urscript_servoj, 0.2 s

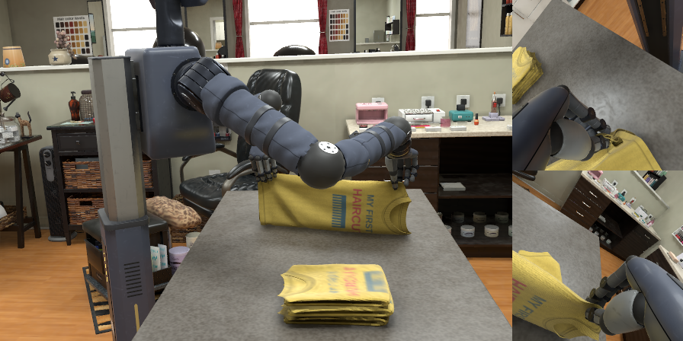R joints 40 52 -43 95 81 -48 -24, 587 -223 158, 16 17 -97, 66 71 23, 1, tips 15 35 125, 22 50 126, 6 52 127, -12 47 122, -28 49 109. L joints 62 28 -78 125 83 -84 -39, 296 27 158, 15 18 -97, 64 73 23, 0, tips 14 -37 126, 24 -50 126, 3 -51 126, -13 -47 122, -28 -49 110. Torso joints 753. Base. Camera -296 -1421 543, 36 90 -23, 92 -38 -4
servoj([0.7042, 0.9107, -0.7505, 1.6617, 1.4086, -0.8438, -0.4192]) # right
rq_move(253) # right
set_thumb([0.015, 0.035, 0.125]) # right
set_index([0.022, 0.050, 0.126]) # right
set_middle([0.006, 0.052, 0.127]) # right
set_ring([-0.012, 0.047, 0.122]) # right
set_little([-0.028, 0.049, 0.109]) # right
servoj([1.0806, 0.4952, -1.3646, 2.1848, 1.4508, -1.4611, -0.6759]) # left
rq_move(255) # left
set_thumb([0.014, -0.037, 0.126]) # left
set_index([0.024, -0.050, 0.126]) # left
set_middle([0.003, -0.051, 0.126]) # left
set_ring([-0.013, -0.047, 0.122]) # left
set_little([-0.028, -0.049, 0.110]) # left
set_torso([0.753])
set_base([0.000, 0.000, 0.0000])

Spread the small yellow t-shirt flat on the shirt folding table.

servoj([0.6688, 0.9410, -0.7309, 1.6705, 1.4481, -0.8196, -0.4582]) # right
rq_move(255) # right
set_thumb([0.018, 0.067, 0.111]) # right
set_index([0.019, 0.033, 0.118]) # right
set_middle([0.005, 0.041, 0.121]) # right
set_ring([-0.012, 0.048, 0.122]) # right
servoj([1.0759, 0.4602, -1.3827, 2.1845, 1.4230, -1.4613, -0.6410]) # left
set_thumb([0.019, -0.071, 0.110]) # left
set_index([0.019, -0.033, 0.118]) # left
set_middle([0.004, -0.043, 0.121]) # left
set_ring([-0.012, -0.047, 0.122]) # left
set_base([0.000, 0.000, 0.0002])
